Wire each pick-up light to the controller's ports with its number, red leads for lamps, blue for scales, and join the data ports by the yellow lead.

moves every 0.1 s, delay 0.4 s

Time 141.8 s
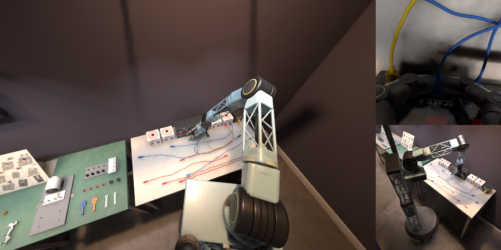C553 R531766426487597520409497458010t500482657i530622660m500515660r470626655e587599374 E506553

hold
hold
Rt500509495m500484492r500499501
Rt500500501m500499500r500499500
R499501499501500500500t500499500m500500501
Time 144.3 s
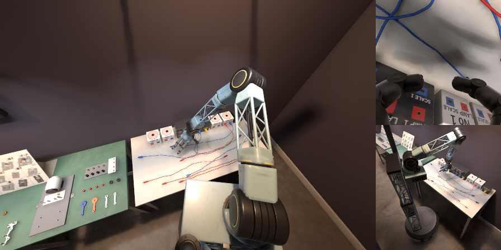C553 R490755393478597512440496420041t500467657i530624657m500531660r470625657e565588374 E506553

R484523502500494500500
R496515502
R499506501501499501500
hold
hold
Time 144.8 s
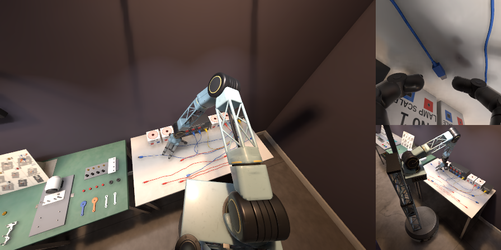C553 R470765390477597506458495409041t500467657i530624657m500531660r470625657e545598376 E506553

R501499501500500500500
hold
hold
hold
R499502500t500504501m500496500
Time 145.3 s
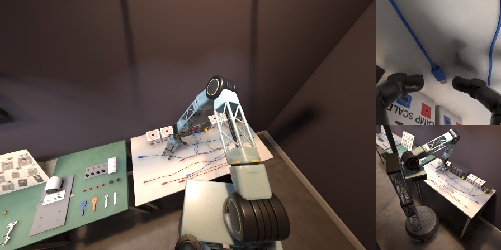C553 R469766390476597506459496409041t500467657i530624657m500531660r470625657e544599376 E506553

R497503500499500500500t500506501m500495500
R495505500m500495500
R494506501t500504500m500495500
R494508501t500503500
R495508500499500501500t500498499m500499499
R496507500t500502499i500498502m500495498r500497502
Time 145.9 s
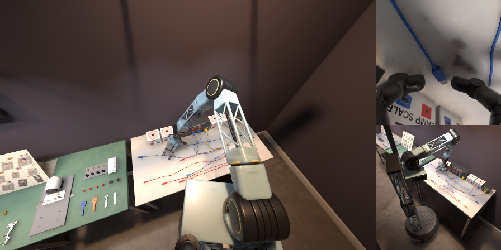C553 R469767390476597505459495409034t500470658i530624657m500527660r470625657e544600376 E506553

R499505500t500500499i500501500m500499500r500499500
R501503497500496500500m500499500
R502502492500491500500t500502500m500502501r500502499e508505502
R504501489500486500500e515508503
R506500489500482500500
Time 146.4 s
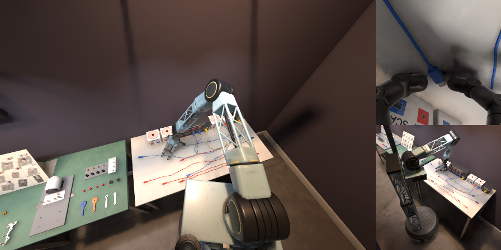C553 R466771390475597504459493409026t500473658i530624657m500522659r470623658e543605377 E506553

R505500489500480500500
R505500490500480500500
R505500491499480500500
R506500493499481500500
R505501497500482500500
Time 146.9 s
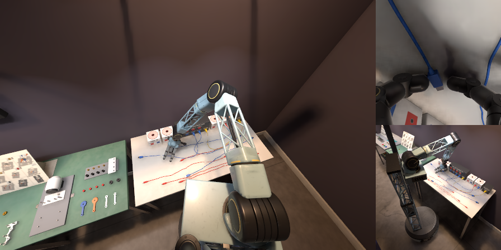C553 R468772386475597499479494402026t500474658i530624658m500523660r470625657e550608378 E506553

R503502498500484500500
R502502499500490500500
hold
R501501500500499500500
hold
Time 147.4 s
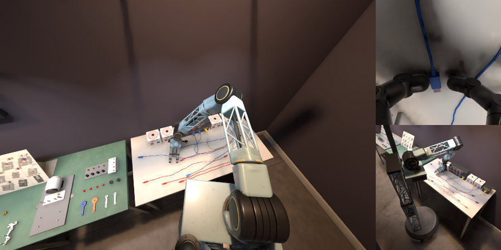C553 R470772383477597491512494401026t500474658i530624658m500523660r470625657e559615379 E506553

Rt500500501i500502498
Ri500501499
hold
R501501500t500503501m500496500
R502502502t500504500i500501499m500495500e507505500
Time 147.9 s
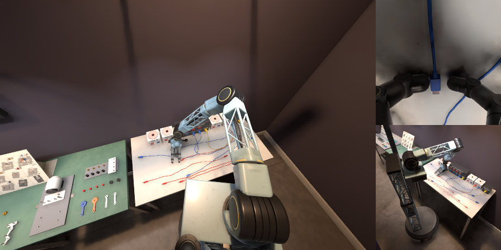C553 R470772383477597490519494402025t500475657i530624657m500523660r470625657e561616379 E506553

R502502503t500504500m500495500e508506500
R502503502t500503500m500495500e505504500
Rt500502501m500495500
Rt500502501m500495500
R501503500t500500499i500501499m500495497
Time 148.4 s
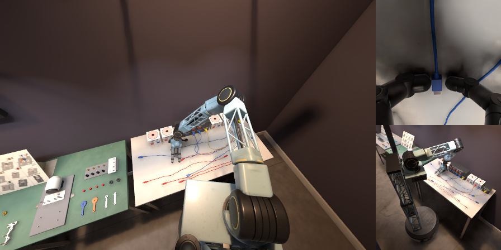C553 R471772384477597490519494402017t500479657i530624658m500519660r470625657e562617379 E506553

Rt500507496i500498502m500485491r500497503
Rt500513492i500494505m500476484r500493506
Rt500515492i500491507m500475483r500491508
Rt500517492i500491507m500474484r500492506
Rr500492506
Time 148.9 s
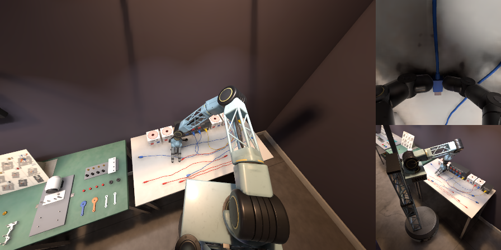C553 R471772384477597490519494402011t500480656i530623659m500515659r470624658e562617379 E506553

Ri500492506m500474483r500493505
Rm500473482
Ri500507494r500507495
Ri500512489r500507495
Ri500514486
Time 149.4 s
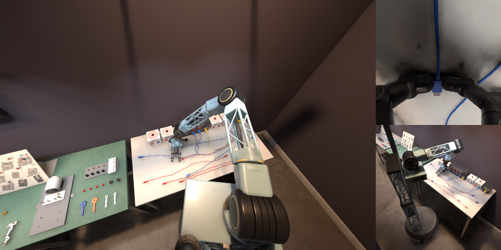C553 R471772384477597489519493402009t500482656i530619662m500514659r470608670e563618380 E506553

Ri500507493r500506495
Ri500499501r500506495
Ri500497503
Ri500496504r500507495
hold
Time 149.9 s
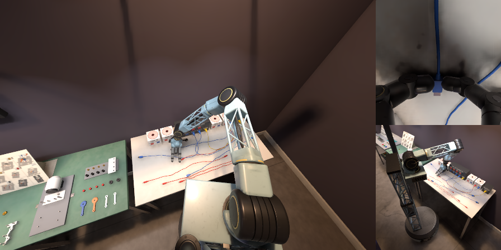C553 R471772384477597490519494402009t500482656i530630652m500514659r470612668e562618380 E506553

hold
hold
R503496500495502499500
R507489499491504498500
R514481495489510499500
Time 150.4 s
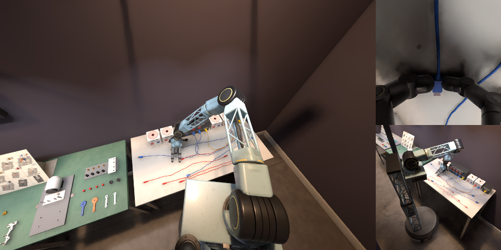C553 R471772384477597490519494402009t500482656i530626656m500515659r470616664e562617380 E506553

R519477490489516500500
R524477483491521500500
R529479480493524500500
R534483480495526501500
R538485483497526501500
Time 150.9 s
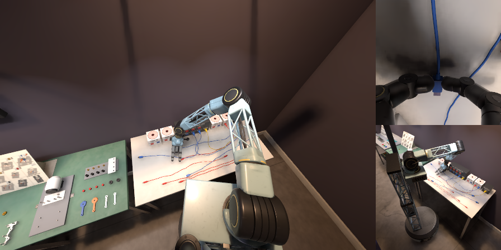C553 R476766382477595480506481402009t500482656i530626656m500514659r470617664e572617379 E506553

R540488491499526501500
R540491500500526500500
R537494514500526500500
R531498526500525500500
R522502535500525499500
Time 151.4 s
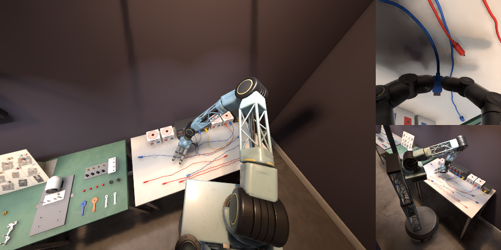C553 R492757374468594486464474410009t500482656i530626656m500514659r470617664e580597374 E506553

R514505539501525498500
R505506537503523497500
R500507533504520496500e431490500
R497509529504518496500e431494498
R498510526504516494500e431499496
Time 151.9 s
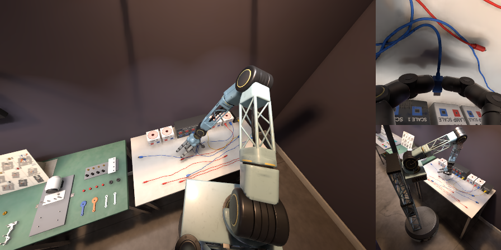C553 R506758389466594503425475438009t500482656i530626656m500514659r470617664e572585372 E506553

R496511523504514493500e427501493
R494510519505512491500e426503490
R494511516505509490500e425507487
R495510511504505491500
R497506506503502494500
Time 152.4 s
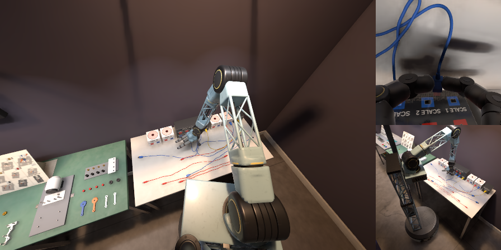C553 R506762401475596515410483460009t500482656i530626656m500514659r470617664e542583371 E506553

R499502501
hold
hold
hold
R500500504500498499500
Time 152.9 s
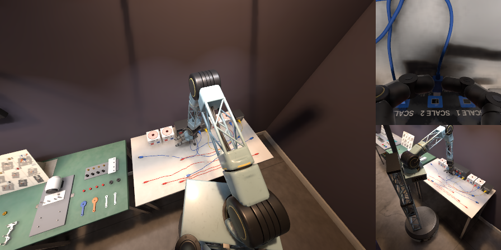C553 R505766407488597522405495468009t500482656i530626656m500514659r470617664e520586367 E506553

R500500508500496499500
R499500511499496499500
R498500510
R498499508500499500500
R498499506
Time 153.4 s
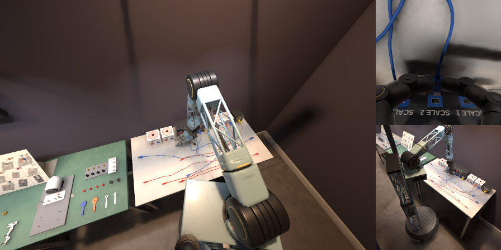C553 R505766408488597522406496465009t500482656i530626656m500514659r470617664e520586367 E506553

R498500505
R499500505500499500500
R499500504
hold
R498500502500499500500
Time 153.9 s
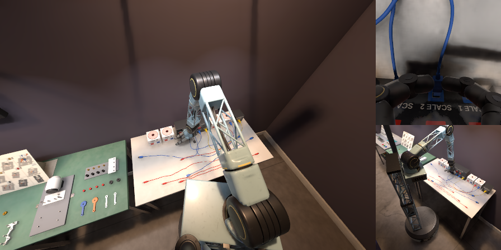C553 R504766412488597522407497463009t500482656i530626656m500514659r470617664e523587369 E506553

R497500502500498500500
hold
hold
R495500504500497500500
R493500506500495500500
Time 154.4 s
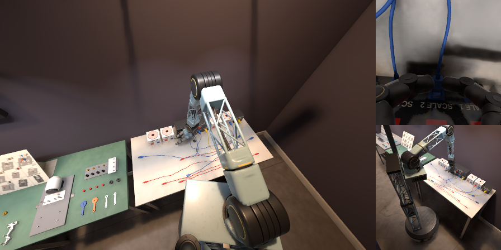C553 R503766413488597521408497462009t500482656i530626656m500514659r470617664e524587369 E506553

R492500508500495500500
R491500508
R490500509
R490500511
R490501512
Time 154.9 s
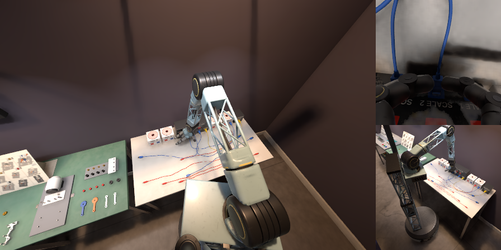C553 R502766414487597520409497458009t500481656i530626656m500514659r470617664e525588370 E506553

R490500512r500506495
hold
R491500510
R492500506r500506495
R495500503r500506495
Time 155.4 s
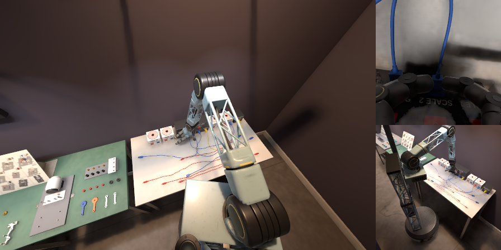C553 R502766416487597520410497456010t500481657i530626656m500514659r470617663e527589371 E506553

R497500500r500506495
R498500499
R498501499r500505495
R498501499r500506494
hold
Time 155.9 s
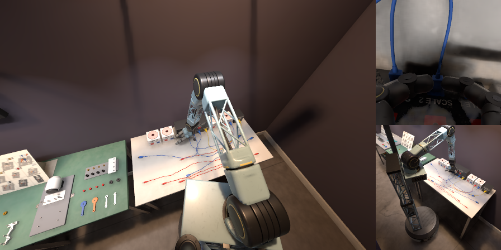C553 R502766415487597521410497457010t500481657i530626656m500514659r470623658e526588370 E506553

Rr500506494
Rr500501498
Rt500509496m500485492r500499500
Rt500499500m500499500r500498502
R498501499501499501500m500500501r500497504
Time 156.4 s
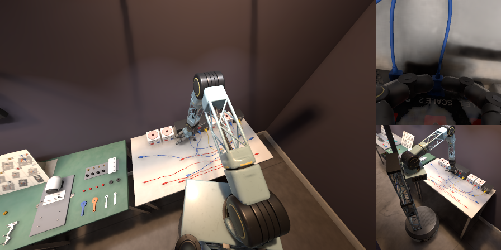C553 R502766415487597521410497457010t500481657i530626656m500514659r470629653e526588370 E506553

Rt500499500m500501500
Rr500500501
R500501500501500500500t500499500m500501499
R500500500t500495500m500505499
R500499499t500490500m500511499r500501500
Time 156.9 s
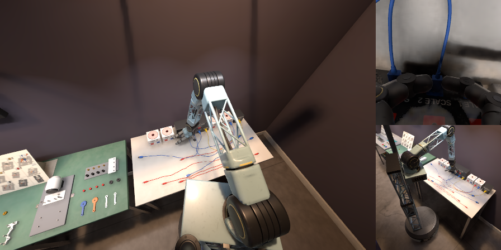C553 R502766415486597522410497457013t500479657i530626656m500515660r470626655e526588370 E506553

R504494497500501500500t500486502i500499501m500513500r500499501
R510486494500502500500t500486503m500509501r500498502
R523480492500505500500t500487503
R539478491500510501500t500497500
R555482493500514501500t500504499
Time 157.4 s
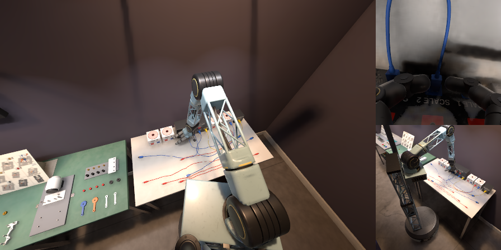C553 R502766414486596522410497457028t500473657i530626656m500525659r470628654e524587369 E506553

R565487496500516500500t500506499
R569492498499516500500t500505500
R569495499499516500500
R570496500499517500500
R569497501500517500500
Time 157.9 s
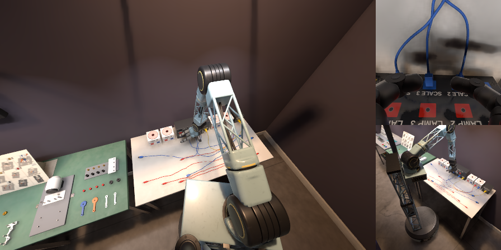C553 R523757411490596525404497474039t500466658i530625657m500529660r470624658e533577367 E506553

R569498501500516500500
R569499501500516500500
R570499501499516500500
R569500501499517500500
R569500501500516499500
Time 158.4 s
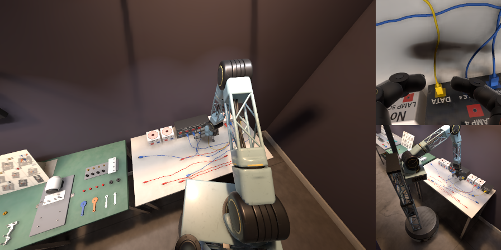C553 R561755411497596526400496505036t500469658i530625657m500529660r470623658e555575369 E506553

R569500502500516499500
R569501502500516500500
R570501502500517500500
R570502501500517500500
R568503501500516500500
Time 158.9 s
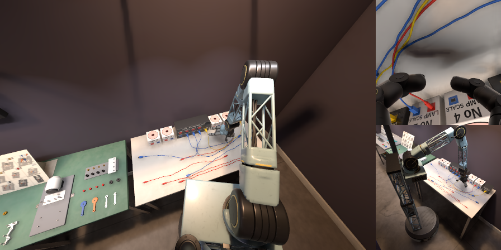C553 R592755412504597525405496530036t500469658i530625657m500529660r470623658e579575367 E506553

R568505501500516500500
R569506502500516500500
R567509502500516500500
R562513501500515500500
R549518501500513500500
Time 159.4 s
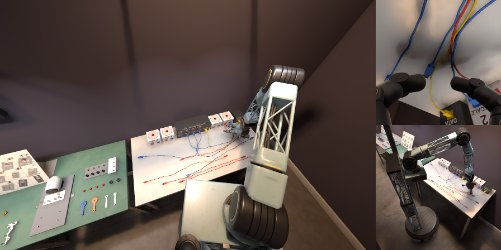C553 R627756413511597523417496556036t500469658i530625657m500529660r470623658e603580362 E506553

R531522501500508500500
R514520501501504500500
hold
hold
R500499500
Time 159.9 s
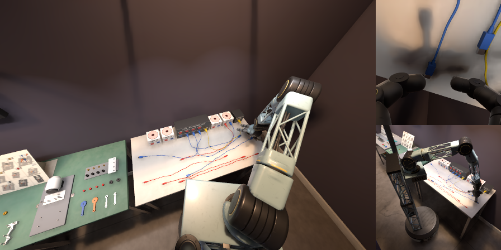C553 R654764414515597519433496574036t500469658i530625657m500529660r470623658e620592357 E506553

R500500500
hold
hold
R499504499500502500500t500503500m500496500r500501499
R499509499500504500500t500504500m500495500
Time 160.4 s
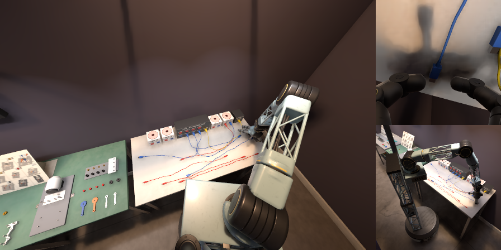C553 R655767414515597519434495575036t500469658i530625657m500529660r470623658e621594358 E506553

R498512499500505500500m500495500
R498511499500505499500t500504500m500495500r500502498
R499510499m500495500
R500509499t500503500m500495500
R500507499t500504500m500495500
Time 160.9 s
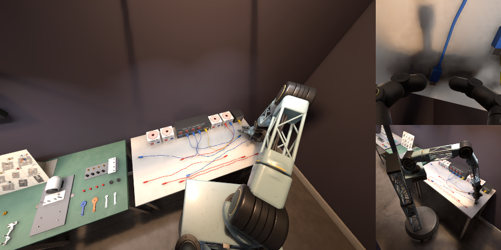C553 R655769414516597519437495577029t500472658i530625657m500524660r470623659e619597359 E506553

R500504499t500504499m500495500
R499502500t500504500m500495500
Rt500504500m500495500
R499502500t500499500m500498500
R499503500t500505497i500498502m500489494r500501499
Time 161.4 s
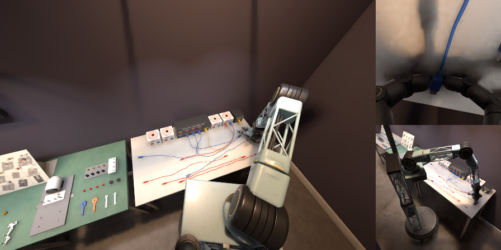C553 R655773414517597518439496579016t500477658i530625657m500517660r470622659e617600361 E506553

Rt500513493i500495505m500478486r500497502
Rt500518490i500491508m500472480r500494505
Rm500473482r500492506
Rt500518491r500494504
R501502499499500500500i500491507m500473482r500496503
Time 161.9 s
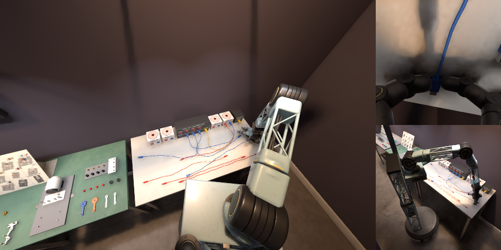C553 R655773414517597518439496579011t500479657i530624658m500513659r470620661e617600362 E506553

Ri500491507r500499501
hold
hold
Ri500507493m500472481r500506495
Ri500511490r500507494
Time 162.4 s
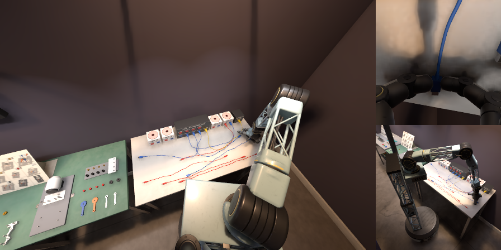C553 R655773414516597518439495579010t500480657i530621660m500513659r470608670e619600361 E506553

Ri500511490r500509493
Ri500503498r500514489
Ri500498503r500512490
Ri500495505
hold
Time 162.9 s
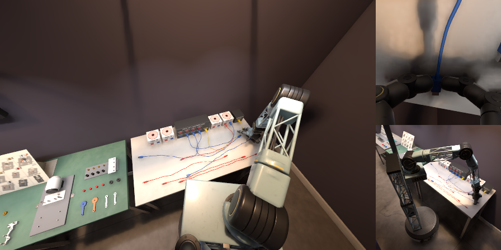C553 R655773414517597518439496579009t500480657i530630651m500513660r470616664e618600361 E506553

hold
hold
R499491500
R497477500500499500500
R492459502501495500500
R484449502500489500500
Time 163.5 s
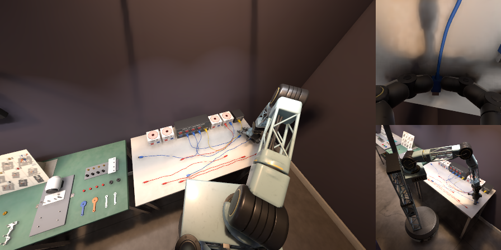C553 R655773414517597518439496579009t500480657i530626656m500513660r470622659e618600361 E506553

R471446503500483500500
R459450503499480500500
R448459502499478501500
R442466501499477501500
R438475499499477501500
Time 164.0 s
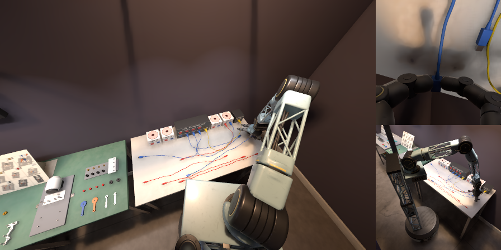C553 R648754414515597520429496570009t500480657i530626656m500513660r470622659e615582357 E506553

R435480498499477500500
R433486495499477500500
R432488495499477500500
R433492493499478501500
R433494493499478501500
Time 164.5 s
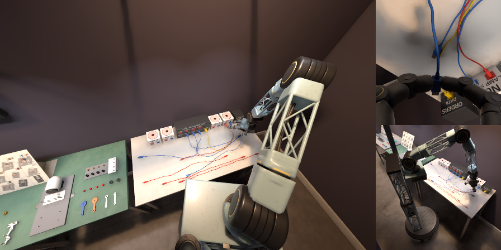C553 R620738414506597524408497538009t500480657i530626656m500513660r470622659e605565352 E506553

R433497492499477500500
R433498492499477500500
R433500491499478500500
R434502490500479500500
R433504490500483501500
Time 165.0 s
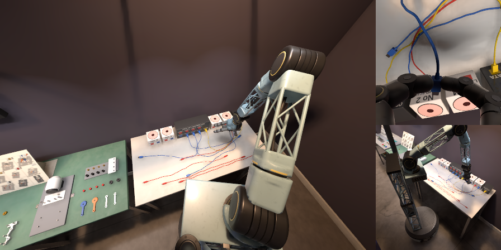C553 R583734410496597523400497495009t500480657i530626656m500513660r470622659e590558354 E506553

R432505490500487501500
R435507490499493501500
R437508489e442504505
R438510490500499500500e440507503
R438511490e436509501
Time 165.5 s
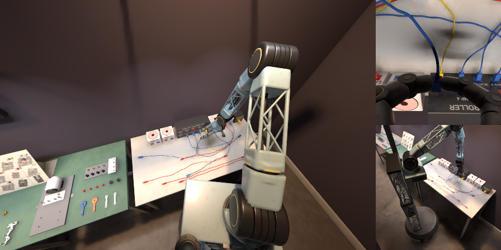C553 R553735406490597521406497467009t500480657i530626656m500513660r470622659e569557358 E506553

R437514491e435512499
R436518490e434516498
R437525491e436523498
R440530494e439529498
R449537499
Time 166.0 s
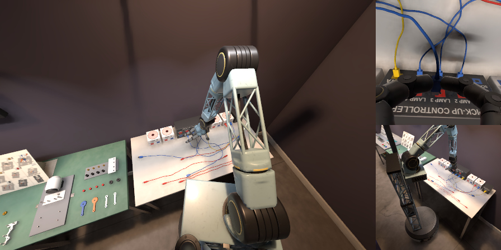C553 R521740401489597520407497464009t500480657i530626656m500513660r470622659e539560360 E506553

R459542503
R473541507
R485534508
R495520507
R500508503
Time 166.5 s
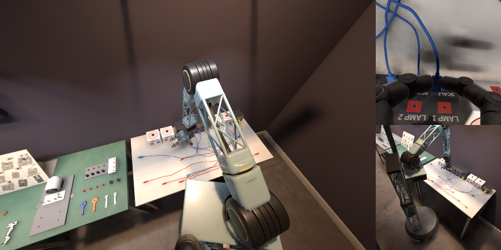C553 R494757399489597520407497464009t500480657i530626656m500513660r470622659e512576360 E506553

hold
hold
hold
hold
hold
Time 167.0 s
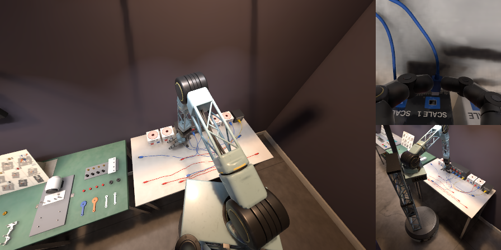C553 R490766401489597520407497464009t500480657i530626656m500513660r470622659e508586362 E506553

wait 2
R501498504501499500500
R501498508501498501500
R500498511501498501500
R499499510
R498499508
R498499506
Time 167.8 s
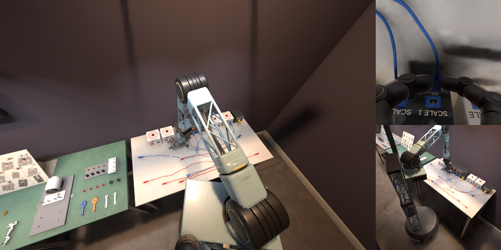C553 R490766403488597521407497463009t500480657i530626656m500513660r470622659e509586363 E506553

R499500506
R499500505
R499500504
R498499504
hold
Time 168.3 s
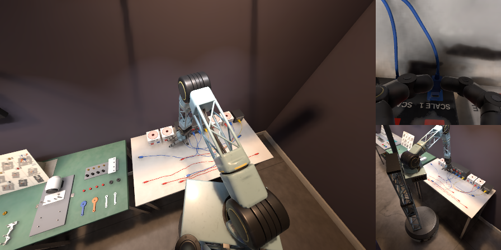C553 R489766407488597521407497462009t500480657i530626656m500513660r470622659e511586364 E506553

hold
hold
R497500506500497500500
R495500509500495500500
R494500512
R492500514
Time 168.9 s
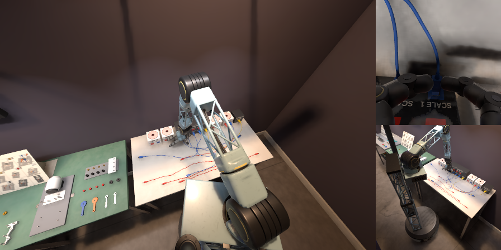C553 R489766407488597521407497462009t500480657i530626656m500513660r470622659e511587364 E506553

R492500516
R495500511
R495500510r500506494
R495500512
hold
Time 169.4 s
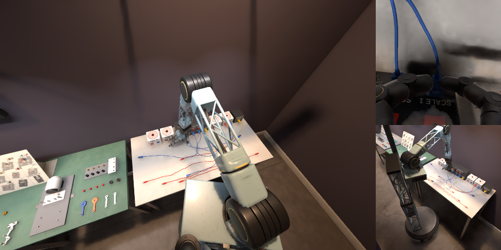C553 R488766410487597521409497459009t500480657i530626656m500513660r470622659e513588365 E506553

R495500510
R496500506r500506494
R497499502
R499500500
R500500498
